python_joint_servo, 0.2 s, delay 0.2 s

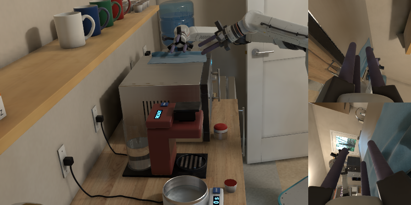R joints 144 96 48 83 142 70 -64, 622 -556 346, 70 71 -9, 59 -64 -49, 60. L joints 103 7 100 80 61 53 105, 686 -283 392, 51 -72 -47, 27 -38 88, 30. Torso joints 779. Camera 1713 889 793, -49 -78 -38, -82 56 -10
right.servo_j([2.506, 1.676, 0.839, 1.441, 2.480, 1.214, -1.118])
right.gripper.move(0.060)
left.servo_j([1.791, 0.121, 1.745, 1.396, 1.058, 0.932, 1.826])
left.gripper.move(0.030)
torso.move(0.779)

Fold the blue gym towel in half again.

right.servo_j([2.506, 1.678, 0.816, 1.447, 2.539, 1.186, -1.147])
